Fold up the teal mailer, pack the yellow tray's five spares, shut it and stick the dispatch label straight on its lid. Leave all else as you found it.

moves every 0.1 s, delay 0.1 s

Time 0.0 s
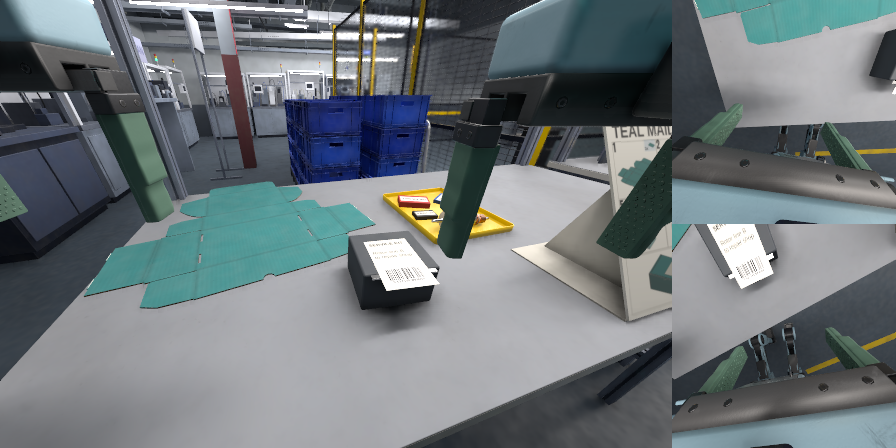C529 R535524281500600500600500500110e602505268 L450520287500600500600500500110e389502258 E500530

hold
R500498500 L500498500
R500492499e500492498 L500492499e500492498
R500485498e500484496 L500485498e500484496
R500479498501500500500e500479495 L500479498501500500500e501479495
R500475499e498478495 L500475499e503478496
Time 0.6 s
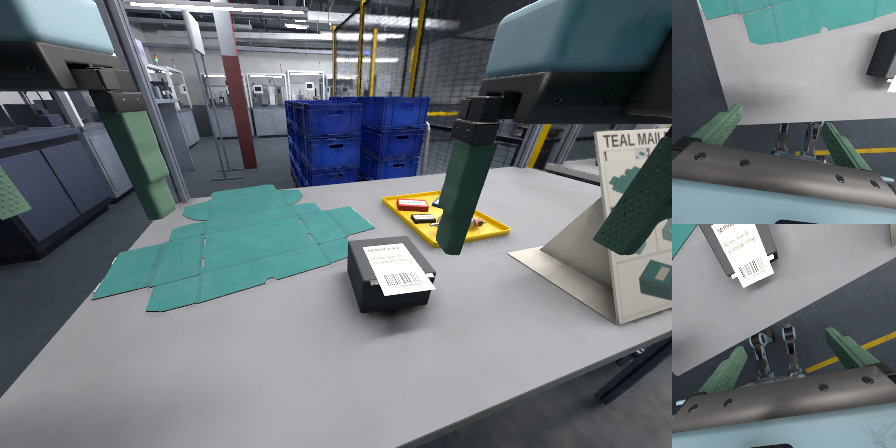C529 R535524283500600500600500500110e602506268 L450520289500600501600500500110e389502259 E500530

R500476500e497478496 L500475500e503478497
R500478501e498478496 L500478500e503479497
R500479501e499479496 L500480501e502480497
R500480500e499480496 L500480501e502480497
R500482500e500481496 L500481500e501480497
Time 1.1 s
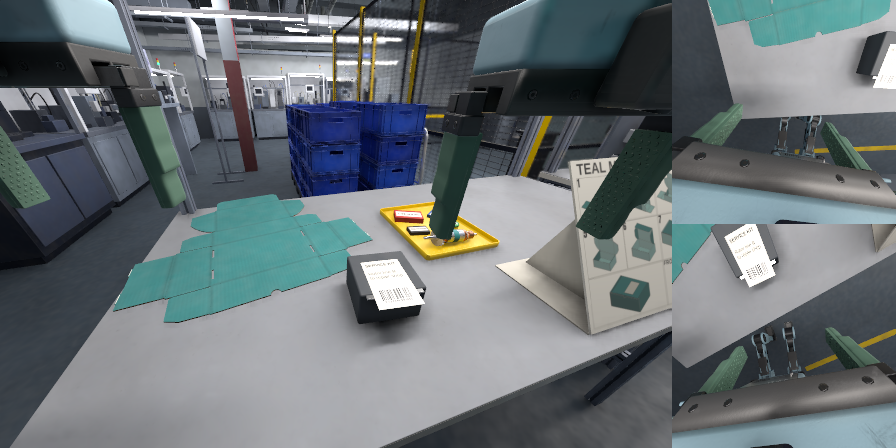C529 R535523286500600501600500500110e601507270 L450519292500600501600500500110e390504261 E500530

R500481500e499480496 L500480500e501480497
R500480500e499480496 L500480500e501480497
R500480501e499480496 L500481500e502480497
R500482501e499481497 L500482501e501481497
R500481501e499481497 L500481501e502480498
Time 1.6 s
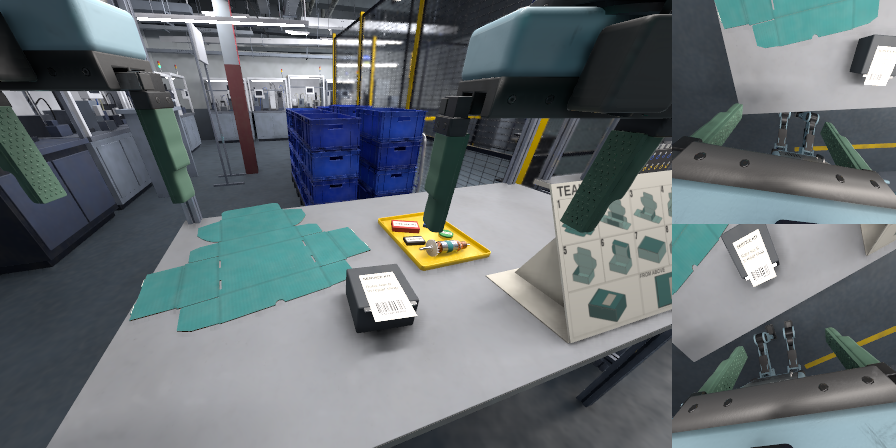C529 R535524290500600501600500500110e600507271 L450520295500600501600500500110e391504263 E500530

R500481501e499480497 L500481501e502480498
R500484500e500481497 L500485501e500482498
R500491501499500500500e501487498 L500491501499500500500e499486498
L500497501
hold
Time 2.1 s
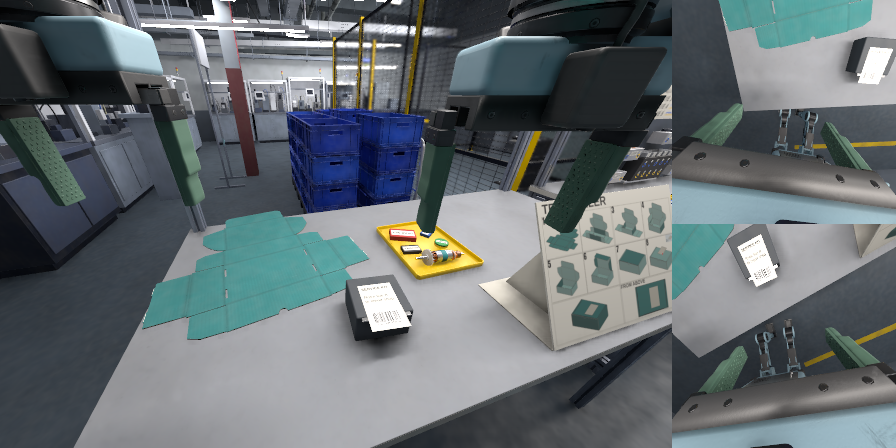C529 R535526293500600500600500500110e600507272 L450522299500600500600500500110e392504264 E500530

hold
hold
hold
E500504
E500519
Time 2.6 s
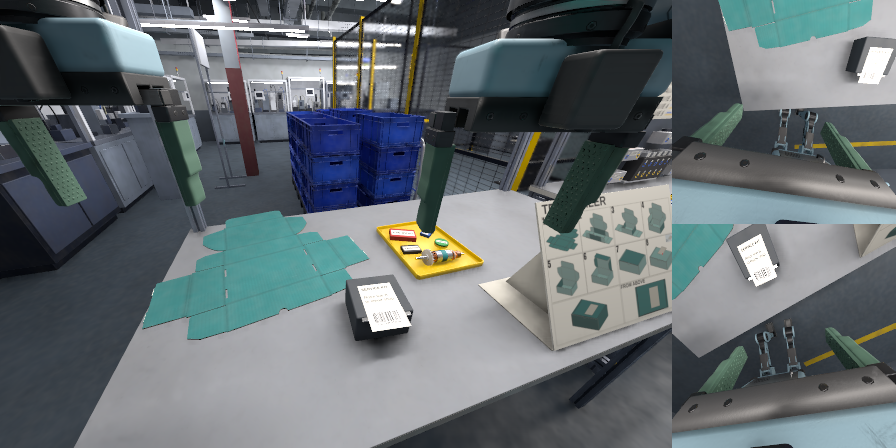C529 R535526293500600500600500500110e600507272 L450522299500600500600500500110e392504264 E500530

L500500500 E500539
E500549
E500540
hold
hold
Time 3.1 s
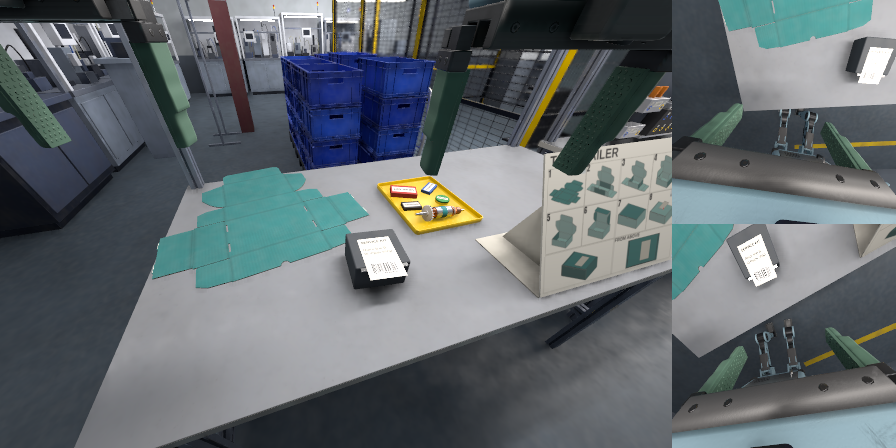C540 R535521294500600500600500500110e600503274 L450517300500600500600500500110e392499266 E500540

hold
hold
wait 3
B502498503
B506493511
B511487520
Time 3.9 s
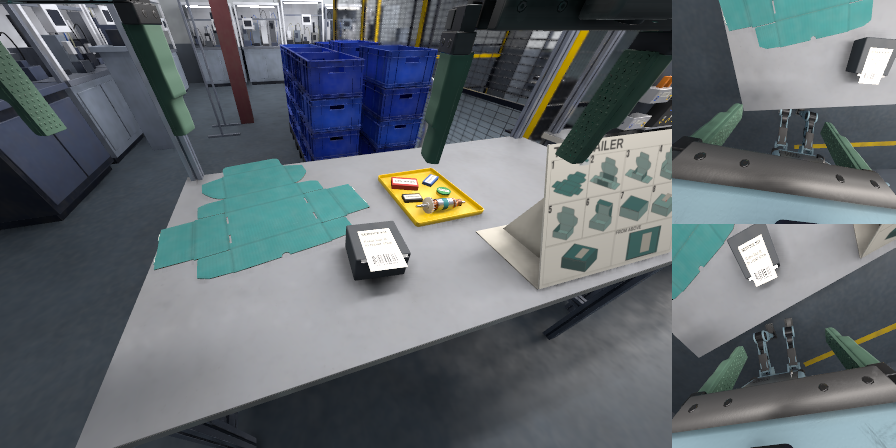C541 R535521295501600500600499500110e601502274 L450517300500600500600500500110e392499266 E500541

B516481529
B521476536
B525472542
B528470547
B530468551
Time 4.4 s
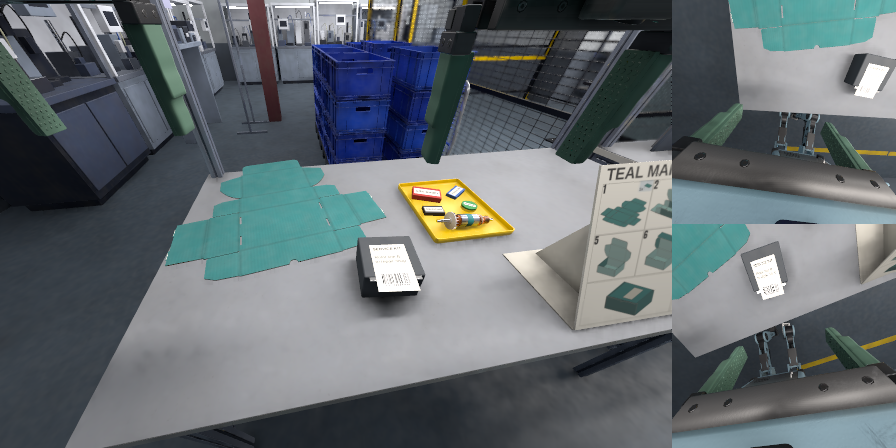C541 R535521295500600500600500500110e600502274 L450517300500600500600500500110e392499266 E500541

B531467553
B531466553
B530467552
B529469549
B526472544
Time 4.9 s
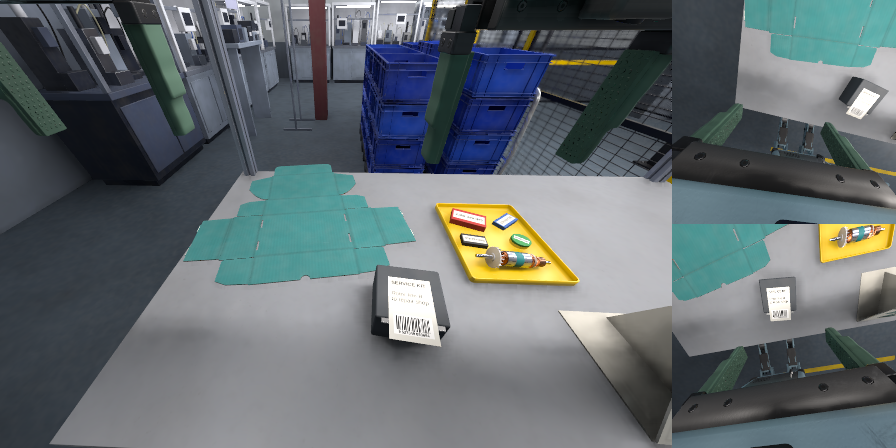C541 R535521294500600500600500500110e600502270 L450517300500600500600500500110e391499266 E500541

B522476538
B518480531
B513485524
B508490515
hold
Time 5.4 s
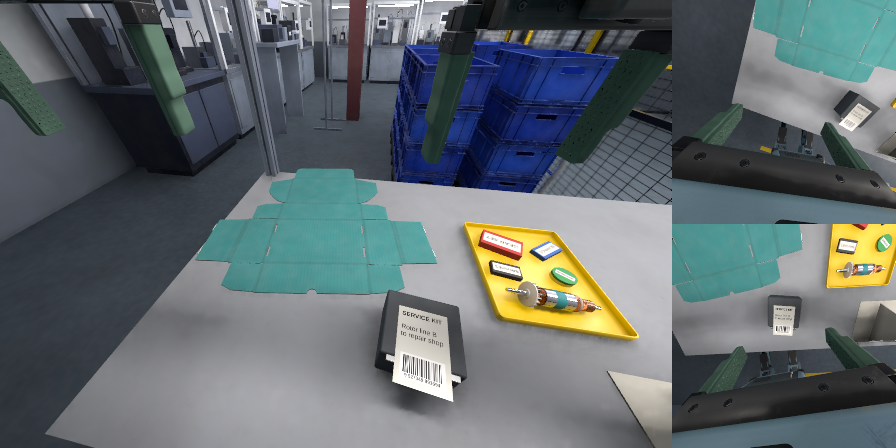C541 R535521294500600499600500500110e600502274 L450517300500600500600500500110e391499266 E500541

hold
hold
hold
hold
R485518504500511500500 L506516516501500499500
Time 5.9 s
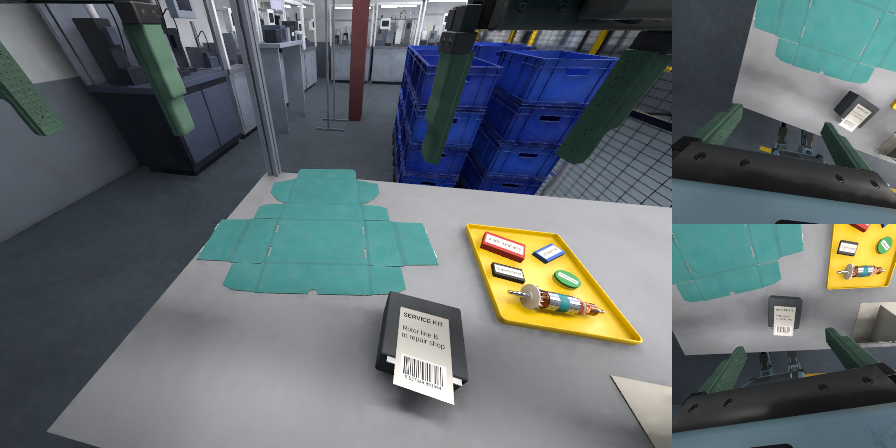C541 R535521294500600500600500500110e600502274 L450517300500600500600500500110e392499266 E500541

R469535507500522500500 L512532531501500498500
R462543510500525500500 L513539539501501497500
R463542511500525500500e479505513 L513538539502501497500
R464541510500526501500e477504512 L514538535502501498500
R465540510500526501500 L514538533502500498500
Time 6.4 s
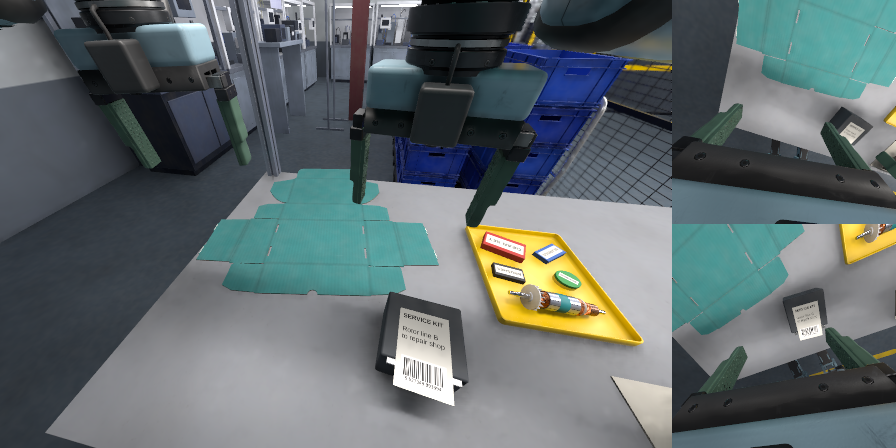C541 R517542299500600499590499456110e589505281 L457536319504600502600496499110e396508275 E500541

R466540512501525500500 L513538534502500497500e510516514
R466539512501525500500 L511538535502501497500
R465540511500526501500 L511537535502501497500
R465541510500526501500 L511538535502500497500
R464542511501525501500 L511539535502500497500
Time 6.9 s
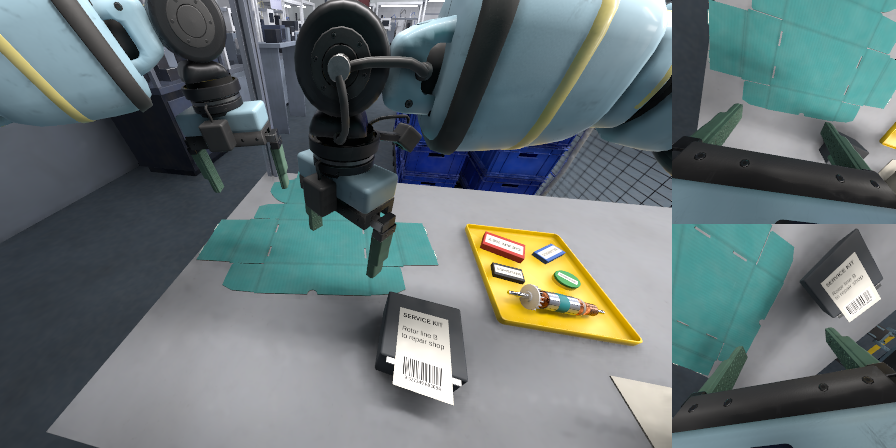C541 R501562304500600499563499422110e577510287 L463555336509600504600492498110e402516282 E500541

R463542511501525501500 L511539536503501497500
R462544511500526500500e462517507 L510537536503501497500e521518512
R465543509500525500472e462516504 L509535535502500497493
R477533506501519500500e474515503 L509534530502500498500
R490521503501512501460e490510502 L508533523502500498468
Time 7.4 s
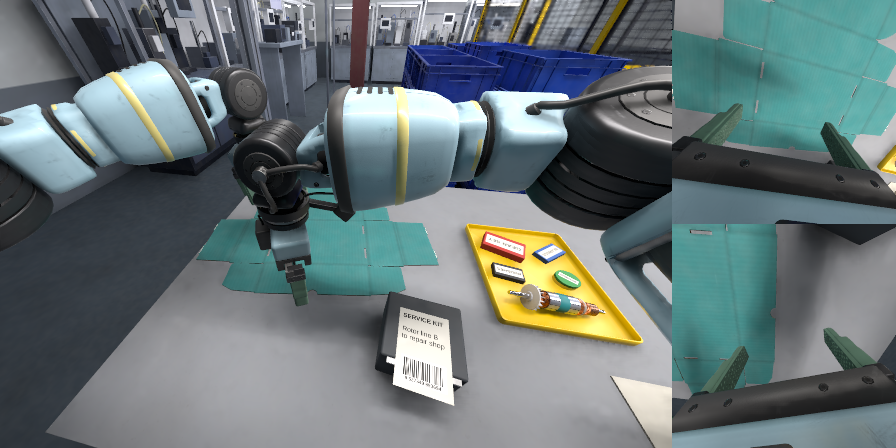C541 R482585309500600499522499402099e557518291 L469575355514599507599487497104e412527290 E500541

R497515501501508501463 L506525515502500498500
R498515501500507501460 L503518508502500499463
R499516500500508500465 L502514504501500499500
R500517500500508500460 L502516503500501499462
R500516500500507500466 L501515502501501499500
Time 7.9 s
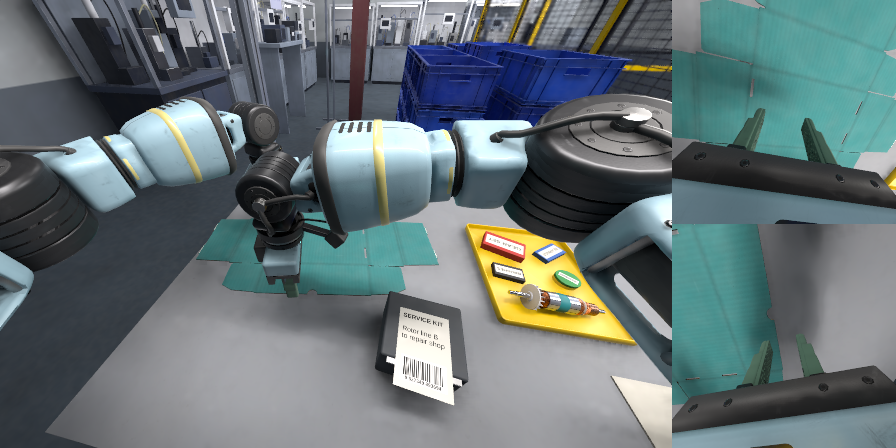C541 R480594309500600500505500400027e553523292 L471587360516598509599484497045e418535292 E500541

R500515500500507500500 L500516501501500499462
R499509500 L499516501
L500515501
R500500500 L501509500
hold
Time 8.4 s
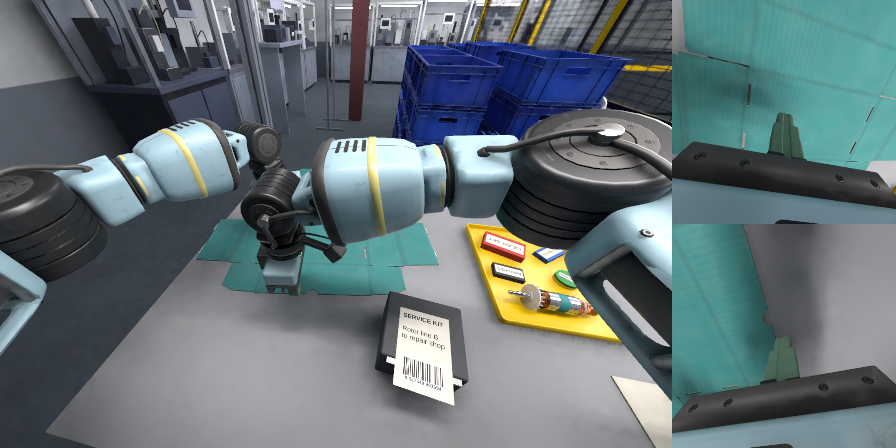C541 R480599309500600500498500400000e553526292 L471595361517598510599483496000e417540292 E500541

hold
L500500500
R500502500500501500500 L500502500
R501512499 L498514500501500499500
R501523498 L497526500e496509499
R499523498 L498527499e499509500
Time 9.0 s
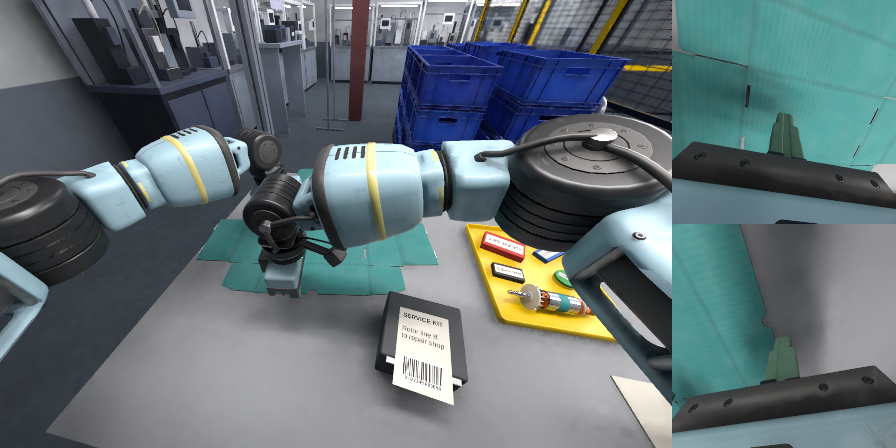C541 R480602309500600500497500400000e552527293 L471600361518598511598483496000e417541293 E500541

R499516499 L500518499e501509501
R500508500 L501513499
R500504502 L500510499
R500503508
R501503514 L500510499
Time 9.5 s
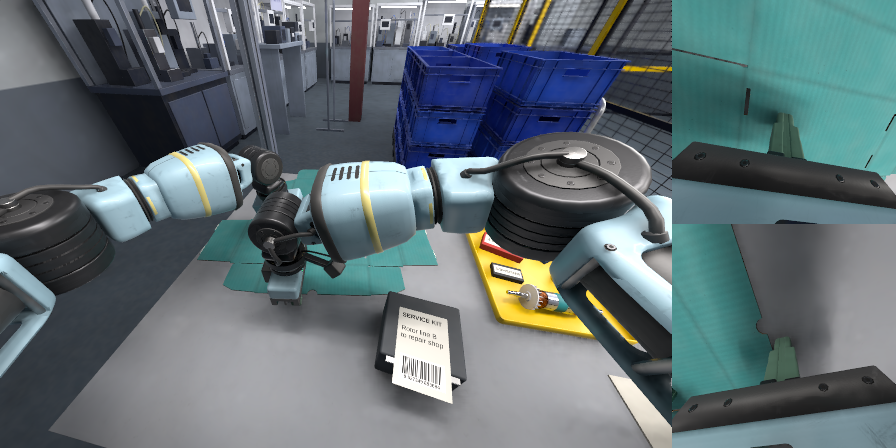C541 R480608309500600500497500400000e551531294 L470606362518598512598482496000e416545293 E500541

R501503514
R501502509
R501499508
R502494508
R501489509502500503500
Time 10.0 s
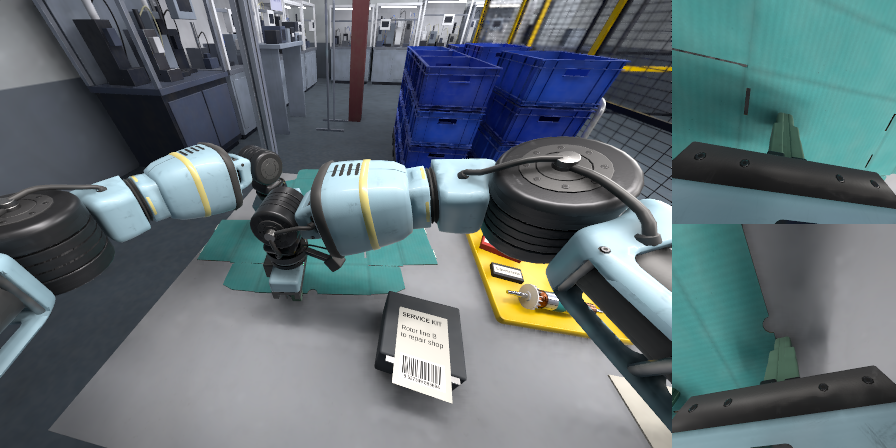C541 R480607312500600498497498400000e551532294 L470606362518598512598482496000e416545293 E500541

R500485509502500506500
R501482512502501510500
R501480514502501514500
R501481515502500516500 L501511498
R500483516502500516500
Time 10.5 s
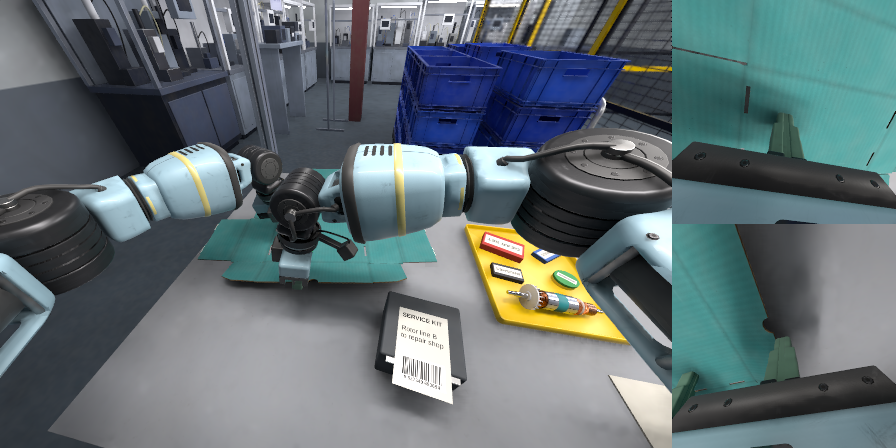C541 R480599315484599499497498400000e560530294 L470606362518598512598482496000e416545293 E500541

R499485519502501517500
R499488522502501517500
R499492526503501515500
R499495529503501512500
R500499529505500509500
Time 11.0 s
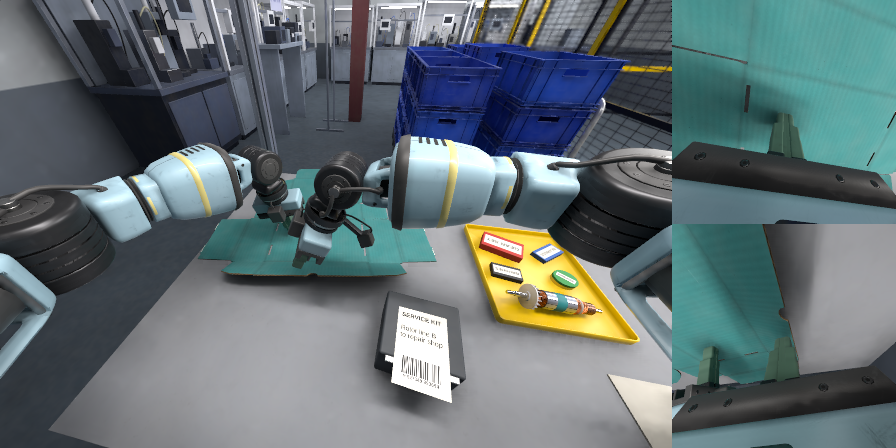C541 R480593324457590501497500400000e574534294 L470606362518598512598482496000e416545293 E500541

R500494524509499506500
R503495522512500503500e505494499
R504498521513500501500
R508502520514500500500
R511504520514500500500
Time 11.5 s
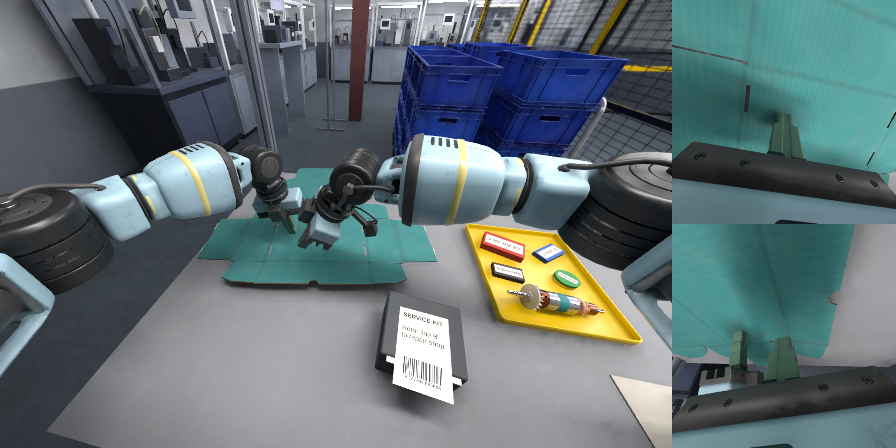C541 R482591336450585519497521402000e578535293 L470605362518598512598482496000e416545293 E500541

R515507517514500500500
R516508514513501500500
R511505509508501500500
R505500502503501498500
R509487492502504491500
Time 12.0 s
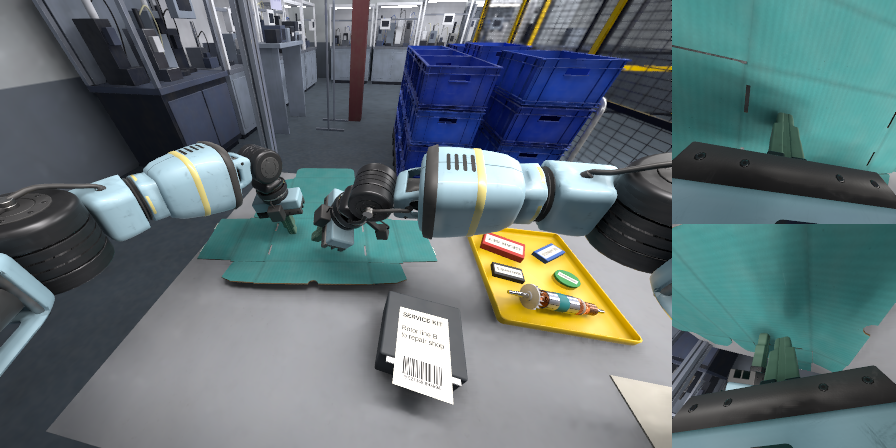C541 R488593342451580535497538408000e583534292 L470605362518598512598482496000e416545293 E500541

R514475482502507484516
R509474473503509479500e478455495
R501483467504511477532e462456495
R492494464504511477500e451467496
R489502465503510480500e446479496
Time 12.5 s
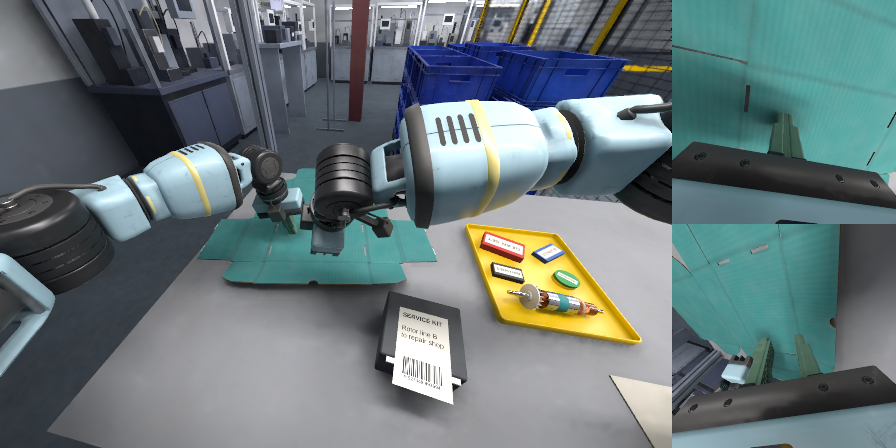C541 R491583329485588545496545411037e575517290 L470606362518598512598482496000e416545293 E500541

R492503477502506488500e464487496
R497502492500502495500
hold
hold
hold
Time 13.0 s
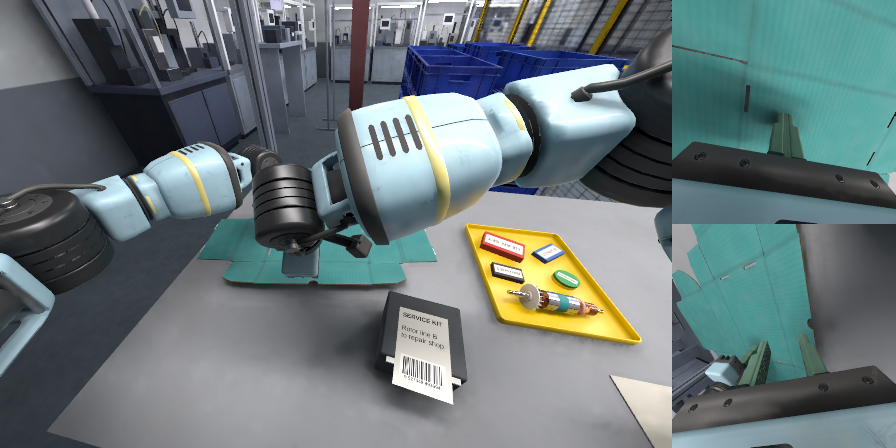C541 R489584321501588547497547412039e560511289 L470606362518598512598482496000e416545293 E500541

hold
hold
R499501501
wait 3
R491509489497500500479
R482517478495499500460
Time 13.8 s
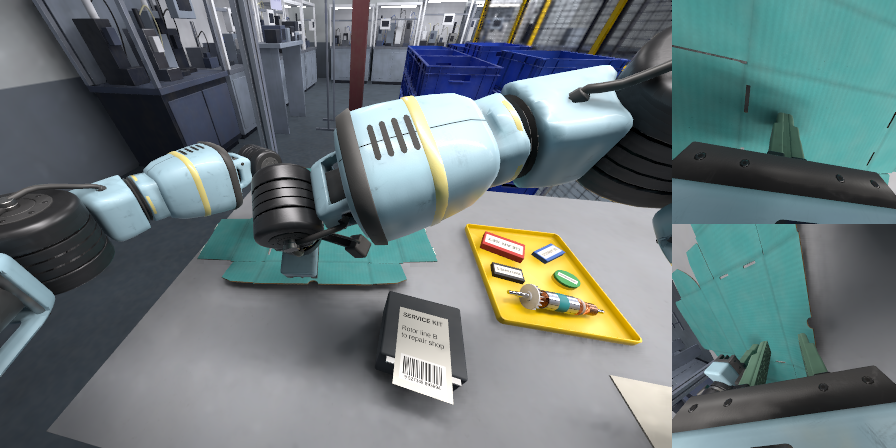C541 R487585319501589545497545411039e558512289 L470606362518598512598482496000e416545293 E500541

R480522475494499500500
R484525479493500500500
R490529489493500500500
R496532499494499501500
R500531505
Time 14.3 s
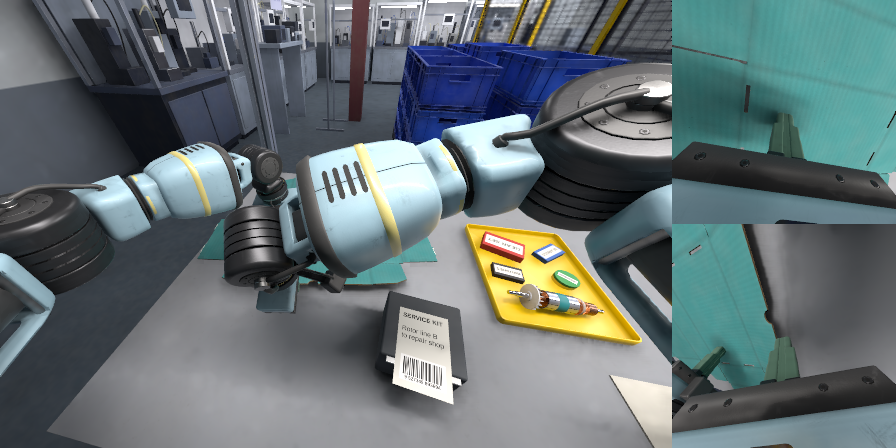C541 R480599310501594535498535406000e551521291 L470606362518598512598482496000e416545293 E500541

R500526508
R500516510
R500505512
R500496510
R500490508
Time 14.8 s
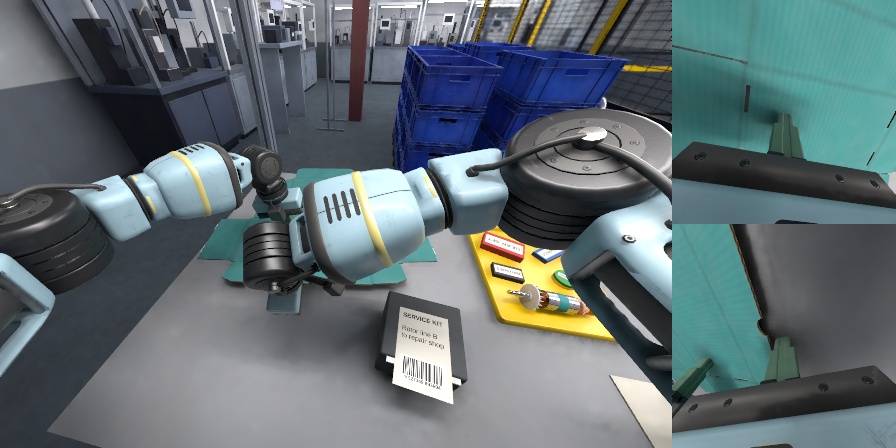C541 R480606315500594534498534406000e551526293 L470606362518598512598482496000e416545293 E500541

R500486509500499503500
R500484512500497507500e516492500
R501484516501496511500
R501485520501496513500
R502487523500496513500
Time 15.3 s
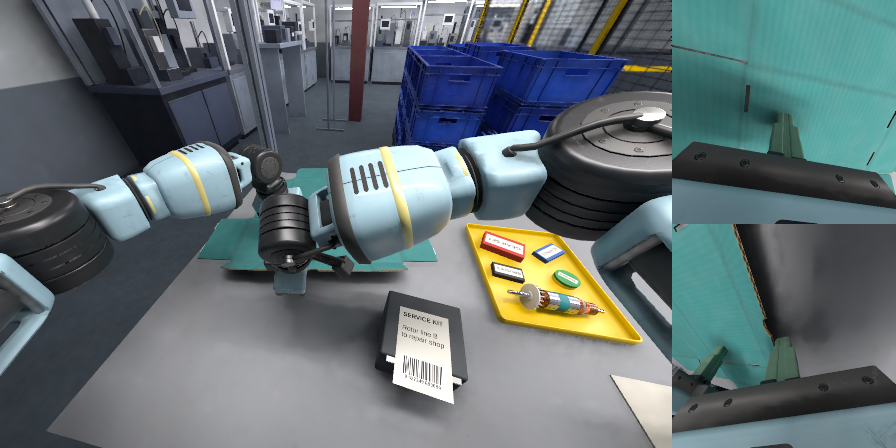C541 R480598320487593534499534406000e557523293 L471605362518598512598482496000e416545293 E500541

R502490525500496513500
R503492525501496513500
R502494523501496513500
R502494521500496512500
R503495521500496511500
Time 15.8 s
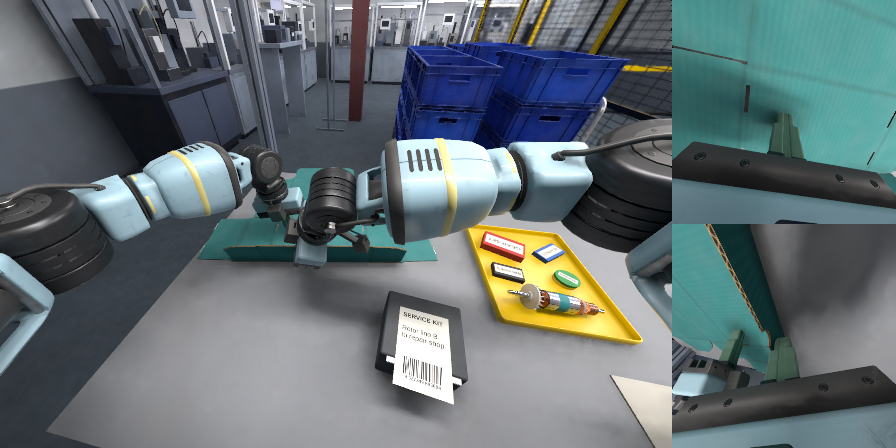C541 R480593330462587532499534406000e572528293 L470605362518598512598482496000e416545293 E500541

R504497521501497509500
R506499521501498507500
R508501521
R510503521
R511506520501501500500
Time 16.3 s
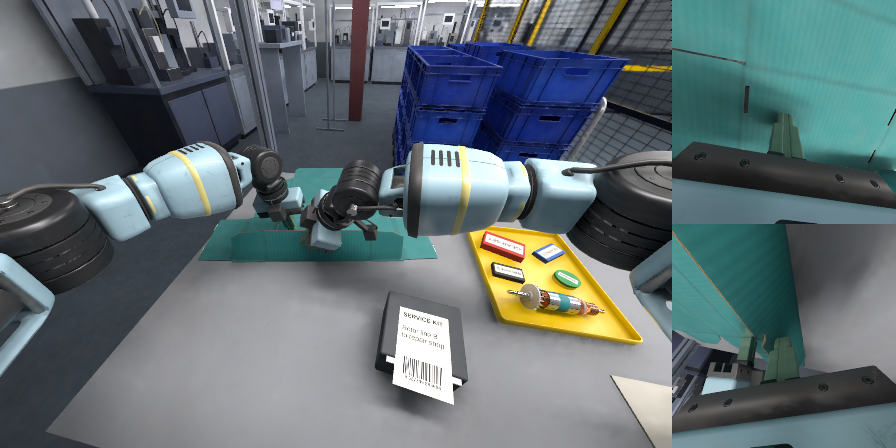C541 R482593340450582529499533406000e579535293 L471605362519598512598482496000e416545293 E500541

R511508518
R508506512
R505501505501501499500e499494500
R506488496502504493500e498478498
R509476489503506487500e492466497
